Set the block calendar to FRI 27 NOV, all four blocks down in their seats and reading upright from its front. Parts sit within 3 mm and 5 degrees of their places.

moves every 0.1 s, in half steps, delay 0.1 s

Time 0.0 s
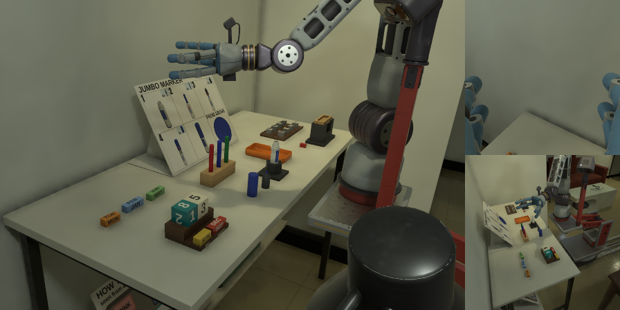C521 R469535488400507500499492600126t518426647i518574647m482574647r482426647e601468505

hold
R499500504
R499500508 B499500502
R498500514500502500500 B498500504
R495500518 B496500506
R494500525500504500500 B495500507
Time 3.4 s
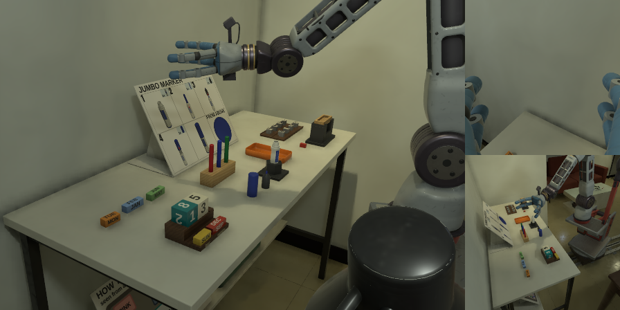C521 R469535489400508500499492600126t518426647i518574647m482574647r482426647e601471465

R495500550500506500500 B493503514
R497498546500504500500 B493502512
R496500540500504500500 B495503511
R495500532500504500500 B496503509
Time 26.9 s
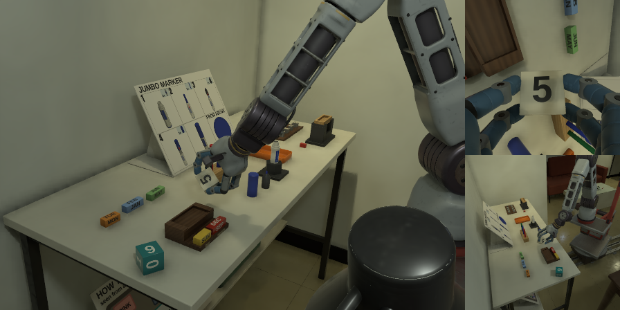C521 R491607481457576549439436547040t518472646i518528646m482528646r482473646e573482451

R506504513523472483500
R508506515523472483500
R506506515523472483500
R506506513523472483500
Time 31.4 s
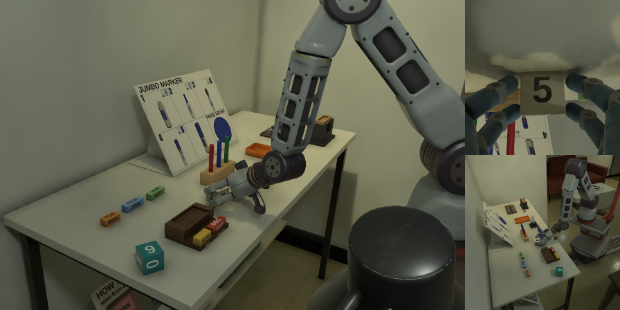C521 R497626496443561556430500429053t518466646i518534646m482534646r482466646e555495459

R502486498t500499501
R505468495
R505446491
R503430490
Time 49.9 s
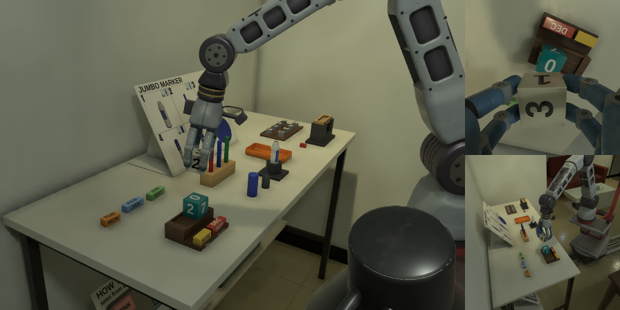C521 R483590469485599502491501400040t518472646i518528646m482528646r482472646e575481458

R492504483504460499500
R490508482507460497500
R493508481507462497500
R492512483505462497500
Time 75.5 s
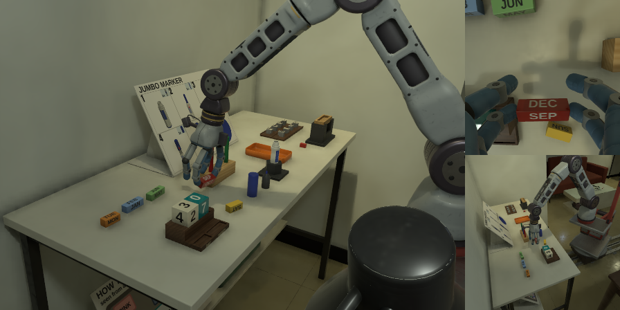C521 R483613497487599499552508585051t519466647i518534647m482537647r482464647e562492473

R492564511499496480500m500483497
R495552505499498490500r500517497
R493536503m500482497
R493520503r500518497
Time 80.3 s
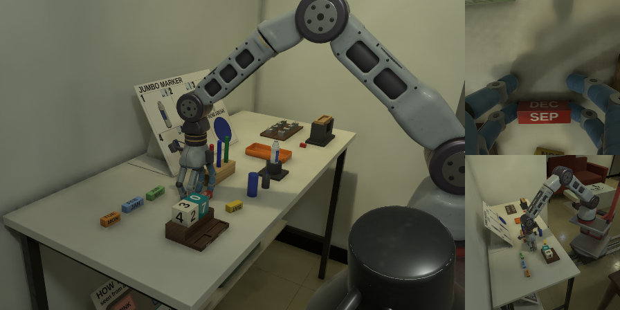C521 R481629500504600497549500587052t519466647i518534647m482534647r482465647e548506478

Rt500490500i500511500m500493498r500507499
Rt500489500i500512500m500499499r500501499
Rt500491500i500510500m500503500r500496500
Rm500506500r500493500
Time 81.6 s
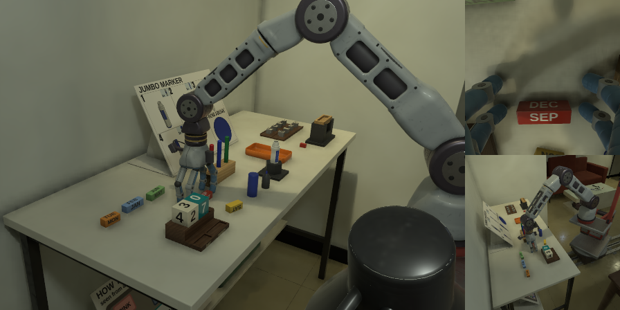C521 R481629500504600497549500587085t519449647i518551647m482551647r482449647e548506478

R500456502
R500430500
R502410498
R507396497500502500500
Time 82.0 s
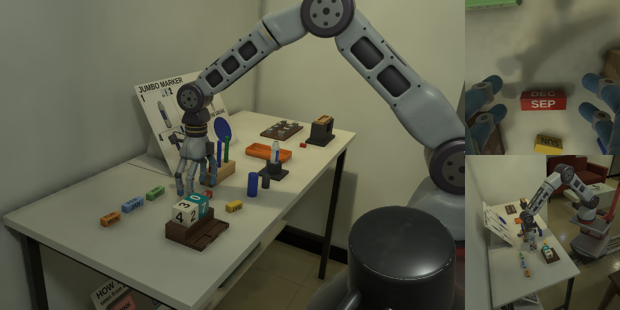C521 R481621500504600497549500587086t519449647i518551647m482551647r482449647e551502477

R510392497500504500500
R519392493500508498500
R530396488500510498500
R549418481500516500500
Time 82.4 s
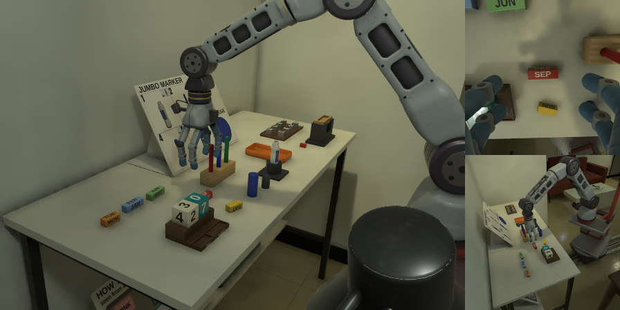C521 R484595499504600497553500585086t519449647i518551647m482551647r482449647e564490472

R566450475498522500500
R569510474498524498500
R556566478500520498500
R541600484500514498500
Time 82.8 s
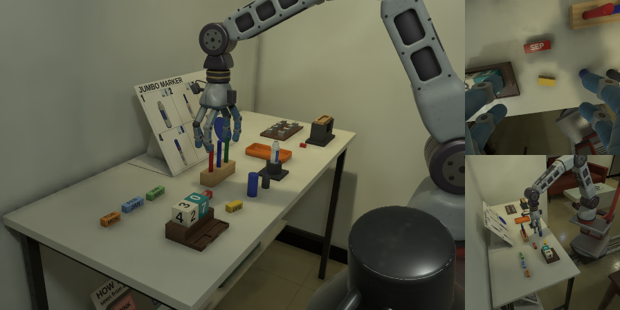C521 R496588495503600497564501577086t519449647i518551647m482551647r482449647e574483469

R528606490500510500500
R517608494
R511604496500504500500
R507586497
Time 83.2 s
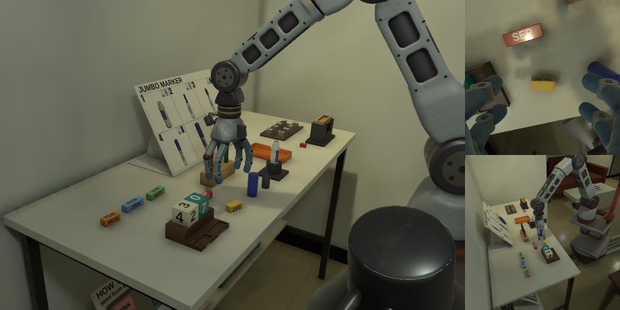C521 R502610492504600496570500572086t519449647i518551647m482551647r482449647e569486470

R502562498
R500532500
R500512500
hold
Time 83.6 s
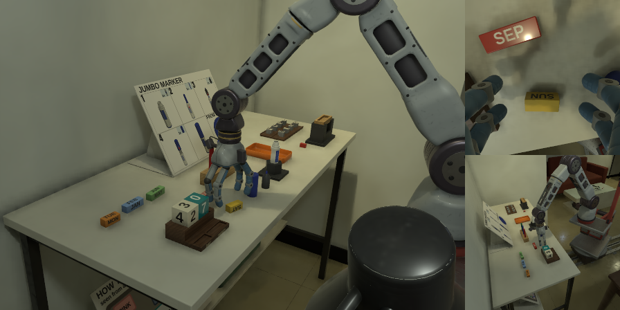C521 R503624492504600496570500571086t519449647i518551647m482551647r482449647e562492473

hold
R500506500500506500500t500502500i500499500m500499500r500501500
R502514500500510500500t500506500i500495500m500495500r500504500
R502524500500508500500t500509500i500492500m500492500r500508500
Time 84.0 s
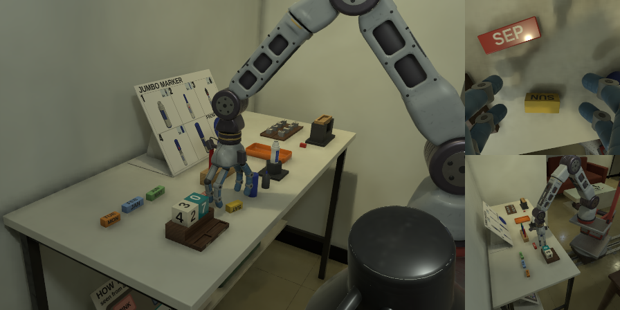C521 R503625492504600496572500569084t519450647i518551647m482550647r482449647e562492473

R500526498t500510500i500489500m500489500r500510500
R500518498t500507500i500489500m500489500r500511500
Rt500505500i500495500m500495500r500504500
Rt500504500i500496500m500496500r500505500
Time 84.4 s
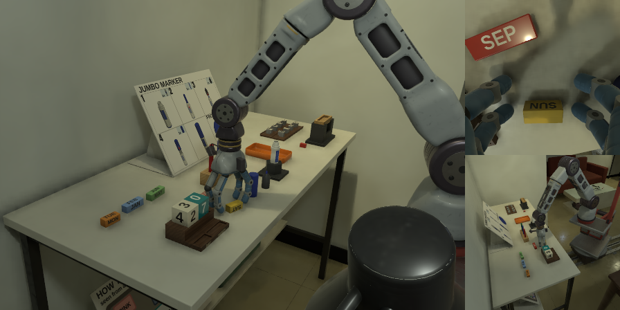C521 R503629491503600496574500567064t519460647i518540647m482540647r482459647e560494473

Rt500503499i500495499m500495499r500505499
Rt500501500i500499500m500499500r500501500
Rt500503500i500497500m500497500r500503500
Rt500506500i500495500m500495500r500505500
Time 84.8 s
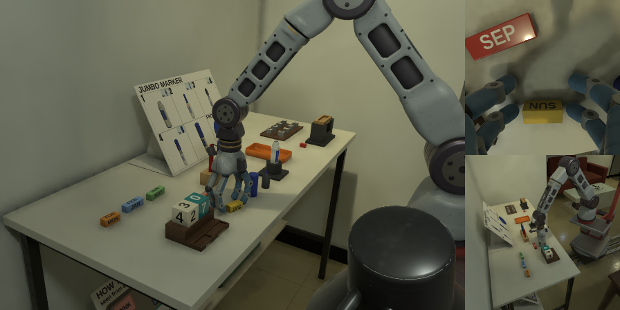C521 R503629491503600496574500567055t519464646i518535646m482535646r482464646e560494473

Rt500505500i500495500m500495500r500509500
Rt500505500i500495500m500495500r500505500
Rt500505500i500495500m500495500r500505500
Ri500495500m500495500r500504500
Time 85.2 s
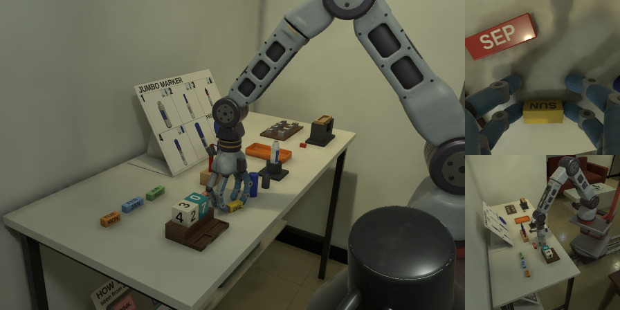C521 R503629491503600496574500567045t519470647i518531646m482531646r482470647e560494473

Rt500504499i500493499m500492499r500509498
Rt500511497i500483495m500481495r500520494
Rt500516494i500477491m500474491r500527490
R500496500t500510497i500486495m500478493r500522493
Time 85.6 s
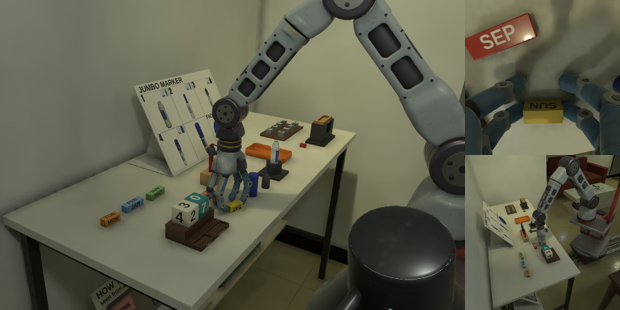C521 R503629491503600496574500567029t519477645i518522645m482529647r482472647e560494473

R500476500499500504500t500491503i500512504m500497500r500502500
R498452498501500510500i500518507m500496500r500502501
R493432491501502520500
R486426482500504530500m500494500r500505500
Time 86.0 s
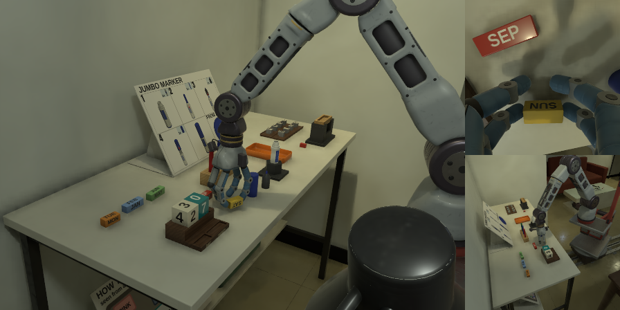C521 R503624491500600496574502567026t519478646i518520645m482530647r482471647e564491472

R481430475499504534500m500494499r500506499
R476444470499504536500m500493499r500507499
R472456468502502539500
R473460466505504537500m500493498r500508498
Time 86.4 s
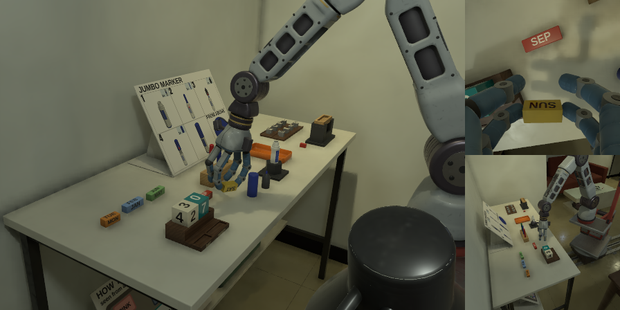C521 R498609485473596497573523565035t519474646i518526647m482529647r482471648e579480466

R469466461509504536500m500492498
R464470456513504534500r500509498
R462476454517504533500m500491498r500509498
R461480452519506533500r500510497
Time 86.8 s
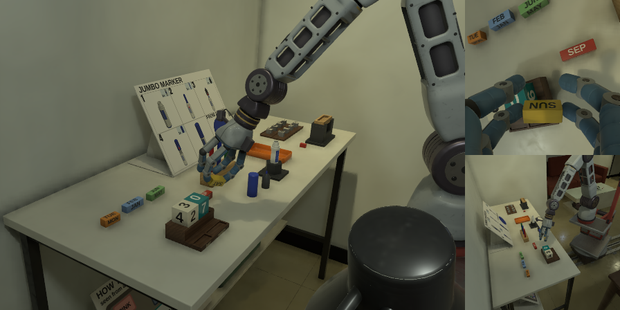C521 R491602479452588504567534565035t519474646i518526647m482529647r482471647e584477461

R457484449519506533500m500490498
R453486447519504533500r500511497
R455492447524506530500m500489497
R457496449529508524500m500488497r500511497
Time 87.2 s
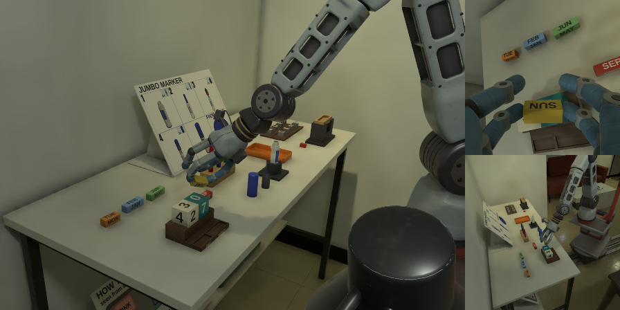C521 R480598467431570519560540569035t519474646i518526647m482529647r482471647e580479452

R459502451532510519500r500512497
R460504454532512515500m500488497
R462508456533516509500m500487497r500513497
R462510458533518507500
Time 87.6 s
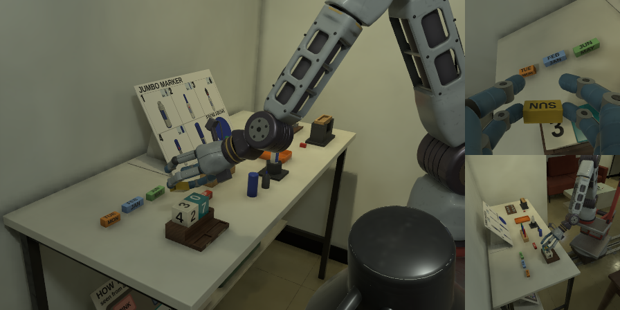C521 R471598458426554539561531572035t519474646i518526647m482529647r482471647e568486440

R463514460534520505500m500486496r500514497
R465516461532522505500
R467520461528524502500m500485496r500515497
R467522463526528502500
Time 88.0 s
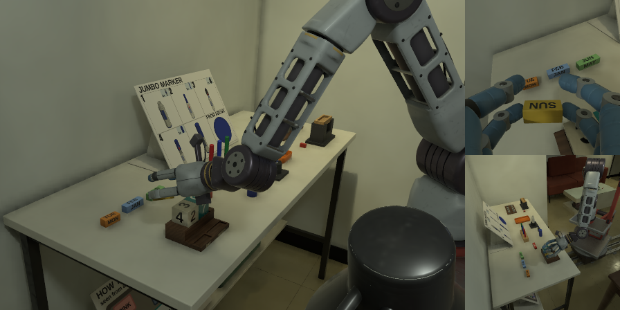C521 R465600451431542559570518569035t519474646i518526647m482528647r482471647e559494430

R467526465524530500500m500485496r500516496
R467530465520532499500
R466534467516534498500m500484496r500517496
R468542467512534498500r500517495
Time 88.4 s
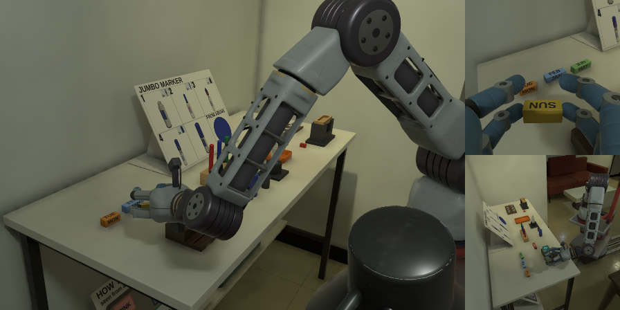C521 R458605444446530579584507554035t519474646i518526647m482528647r482471647e547511418

R470556469507534497500m500483496r500518495
R474566472505532497500
R482566483503524496500m500482495r500519495
R489556492501512496500
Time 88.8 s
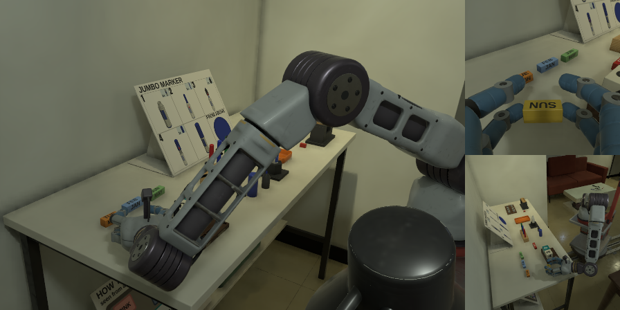C521 R453616438469526591595502532035t519474646i518526647m482528647r482472647e536535410

R497538495
R499526494m500481495r500520494
R501512494
R500506498m500480494
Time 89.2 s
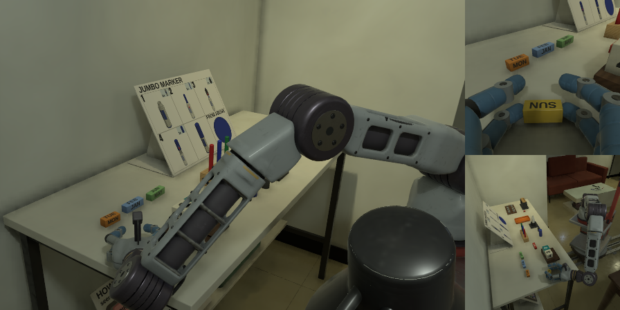C521 R452625436474526593596500527035t519474646i518526647m482528647r482472647e533546408

Rr500521494
Rm500480494
Rm500480494
Rm500480494
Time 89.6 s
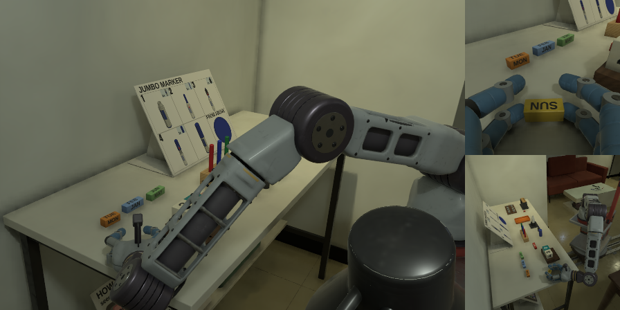C521 R452625436474526593596501527035t519474646i518526647m482528647r482473647e533546408

Rm500480494
Rm500480494
hold
Rm500479494
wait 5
Rm500479494
hold
hold
hold
Rm500478494r500520494
hold
hold
hold
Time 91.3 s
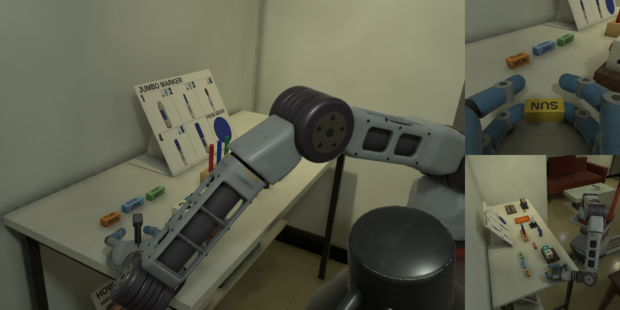C521 R452625436474526593596501527035t519474646i518526647m482527647r482474647e533546408

Rm500478493
hold
hold
hold
hold
Rm500478492
hold
hold
hold
hold
hold
Rr500521493
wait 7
Rt500496500i500504500m500482493r500518493
Rt500493500i500507500m500486494r500514494
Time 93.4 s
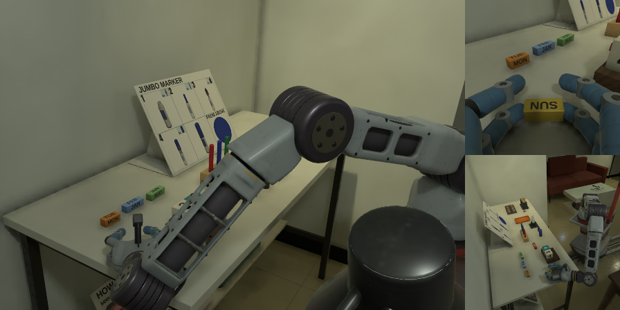C521 R452625436474526593596501527037t519473647i518526647m482526646r482473647e533546408

Rt500490500i500510500m500491496r500509496
Rt500489500i500511500m500497498r500504497
Rt500489500i500512500m500503499r500498499
Rt500492500m500506500r500495500
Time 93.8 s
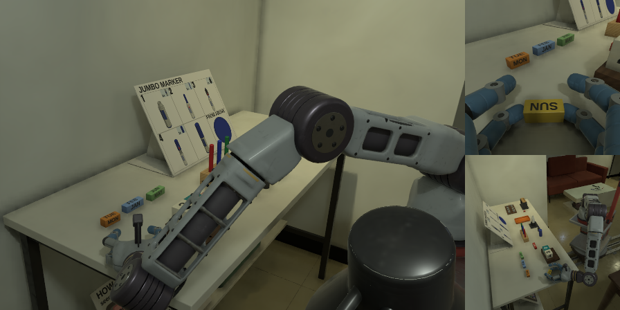C521 R452625436474526593596500527062t519461647i518539647m482528645r482472644e533546408

Rm500509501r500492501
Rm500511501r500489501
Rm500511501r500489501
Rm500508501r500491501
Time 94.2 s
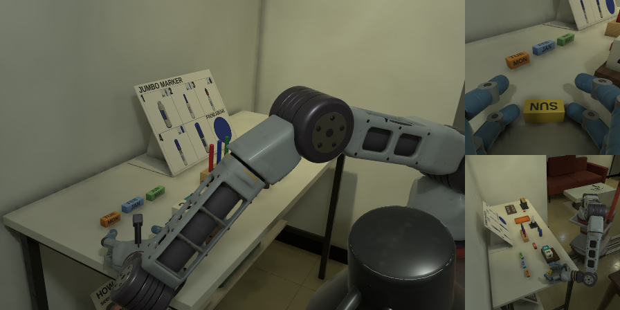C521 R452625436474526593596500527071t519456647i518543647m482537646r482463646e533546408

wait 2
Rm500501500
hold
R500490498
R503472494
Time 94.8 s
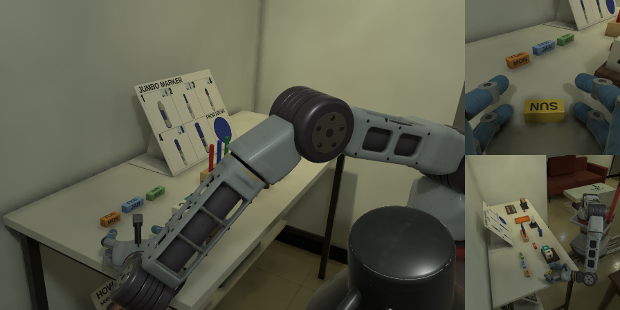C521 R452625436474526593596500527071t519456647i518543647m482543647r482456646e533546408

R507446497500498500500
R511424508500496500500
R521414525500490500500
R534418545502482500500
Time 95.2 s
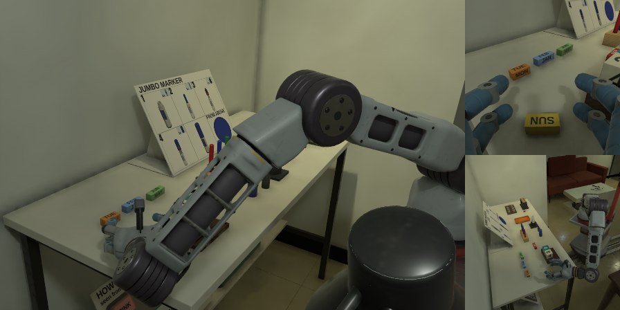C521 R453615436472526592596500529071t519456647i518543647m482544647r482456646e536536409

R545430563502476500500
R552446574500472500500
R555464583500470500500
R558478589500470500500
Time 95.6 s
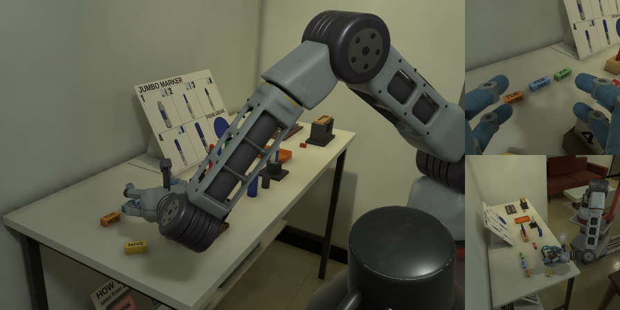C521 R461600448457526587590500544071t519456647i518543647m482544647r482456646e546512418

R561490592500468500500
R561498592500468500500
R559512592500468498500
R558522589500468498500
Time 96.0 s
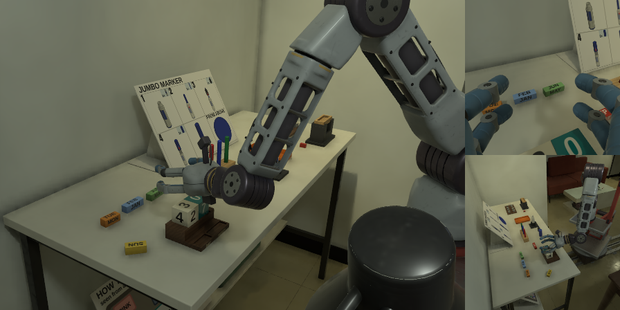C521 R473597467438525574577501564071t519456647i518543647m482544647r482456646e555497432

R556534587500468500500
R552544584502470500500
R546560573500472500500
R540572560500476500500
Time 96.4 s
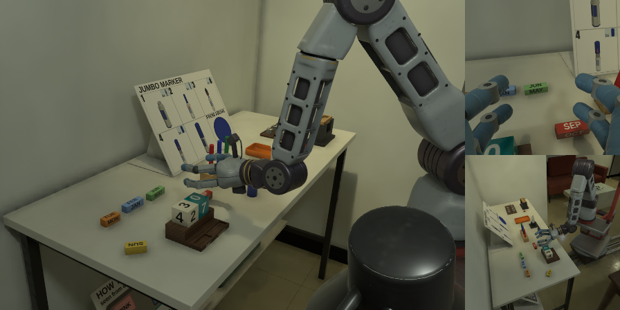C521 R486605487421526556558500581071t519456647i518544647m482544647r482456646e552497454

R528574545500484500500
R515562524500490500500
R505542509
R502520502
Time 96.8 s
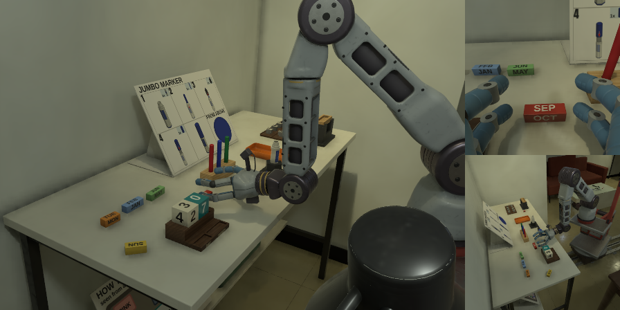C521 R491618494416526548549500587071t519456647i518544647m482544647r482456646e544507464

hold
hold
hold
R489508504
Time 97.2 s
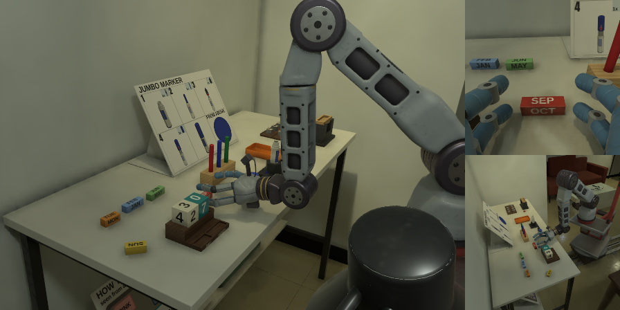C521 R491621494416526547549500587071t519456647i518544647m482544647r482456646e542510465

R480518509
R478522513
R482520510
R489512504
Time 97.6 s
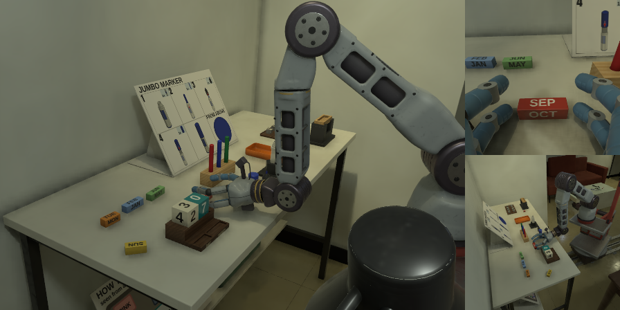C521 R487625497416526547549500587071t519456647i518544647m482544647r482456646e540513467

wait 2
Rt500502500i500498500m500498500r500502500
Rt500505500i500495500m500495500r500505500
hold
Rt500505500i500495500m500495500r500505500
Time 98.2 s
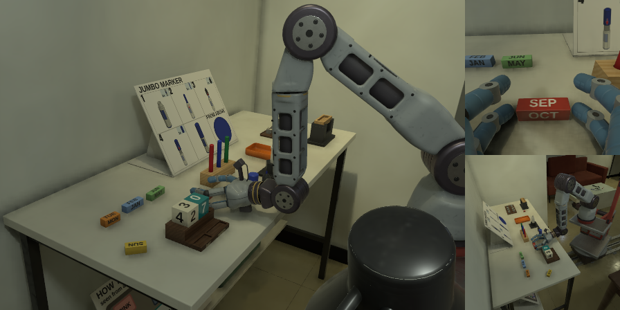C521 R487625497416526547549500587066t519459647i518541647m482541647r482459646e539514467

Rt500505500i500495500m500495500r500505500
Rt500505500i500495500m500495500r500505500
Rt500503500i500495500m500495500r500505500
Rt500509498i500486497m500485497r500515497
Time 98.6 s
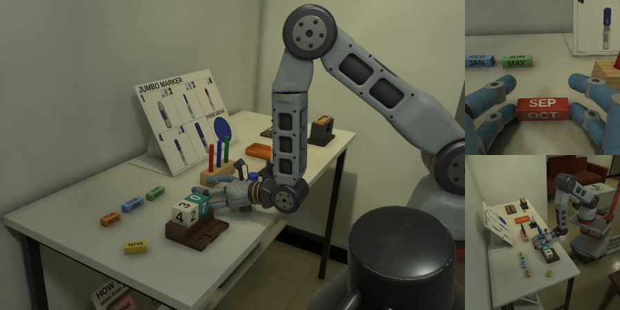C521 R487625497416526547549500587053t519465647i518535647m482538647r482462647e539514467

R500498500t500515496i500477494m500475494r500525494
R502484500496498497500t500499500i500502500m500497500r500503500
R506472499491498493500r500503501
R510472497484500486500i500514503m500496500
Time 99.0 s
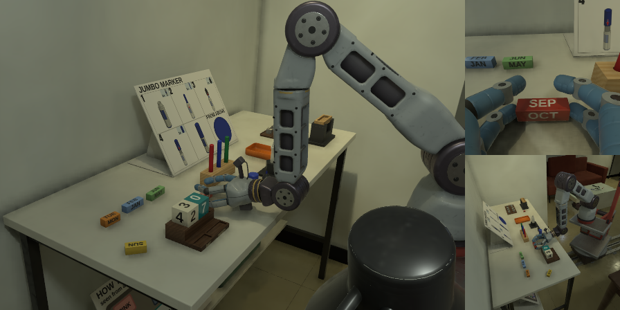C521 R487622497416529546548502588042t519469646i518528645m482537647r482462647e543509467

R513482494477498478500m500495500r500505500
R515486494472498474500m500494500r500506500
R517490494472498472500r500507499
R515494492474498470500m500493499
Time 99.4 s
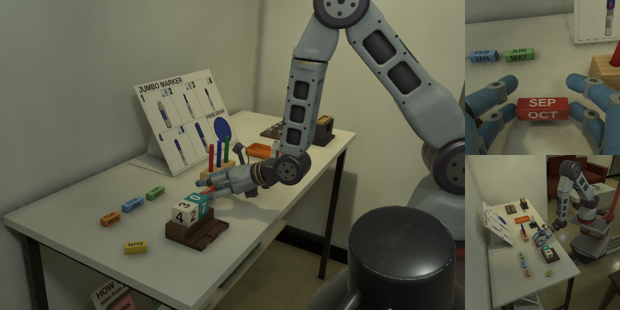C521 R490620495421548539548508587051t519467646i518534646m482537647r482463647e553498467

R515496494474498470500r500508499
R515496494474498468500m500492499r500508499
R515498494477496466500m500491499r500509498
R515498494479496465500
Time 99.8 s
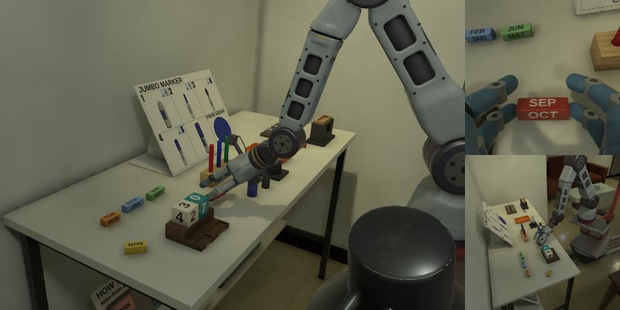C521 R494620494434570527550513586051t519466646i518534646m482537647r482463647e566488467

R515500494481498465500m500490498r500510498
R515502494483498465500
R513504494485496463500m500489498
R511504494485494463500r500511498
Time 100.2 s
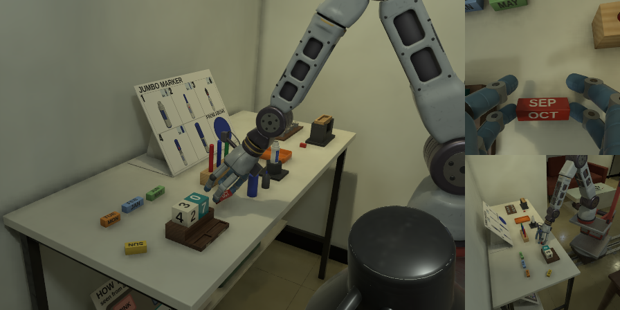C521 R497621492454587516551512585051t519466646i518534646m482537647r482463647e572484468

R511506494485496463500m500488498
R511508494485496461500r500512498
R511510494485496461500m500487498
R511512496487496462500r500513498
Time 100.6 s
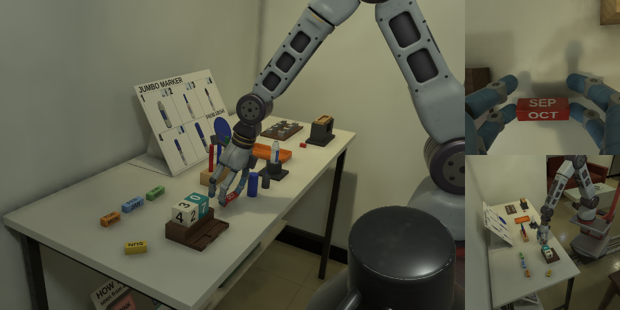C521 R501622491479598505551507586051t519466646i518534646m482537647r482463647e570486469

R509514495491496464500m500486498
R507518495494496471500r500514498
R505522497495498479500m500485498
R498524500r500515498
